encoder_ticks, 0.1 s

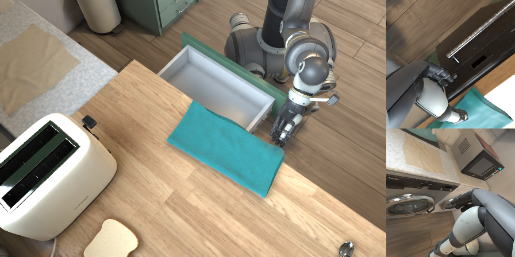R joints 107 23 -92 110 -119 87 -91, 550 23 1115, 1 0 -100, 100 0 1, 81, tips 13 -10 103, 18 89 104, 3 89 105, -11 90 102, -24 88 86. L joints 8 5 80 117 17 -85 153, 230 650 912, 61 75 -24, 19 15 97, 56, tips 12 -5 105, 18 -74 106, 3 -74 105, -11 -74 102, -23 -76 91. Torso joints 265. Camera 481 965 1696, -1 -43 -90, -99 9 -4
3271,2306,1004,3300,698,3041,1007,81,13,-10,103,18,89,104,3,89,105,-11,90,102,-24,88,86,2143,2100,2954,3377,2237,1080,3794,56,12,-5,105,18,-74,106,3,-74,105,-11,-74,102,-23,-76,91,265

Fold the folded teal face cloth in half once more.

3272,2306,1005,3300,699,3042,1007,81,13,-10,103,18,89,104,3,89,105,-11,90,102,-24,88,86,2141,2103,2949,3373,2237,1089,3805,56,13,-5,105,18,-73,106,3,-73,105,-11,-74,102,-23,-76,92,264
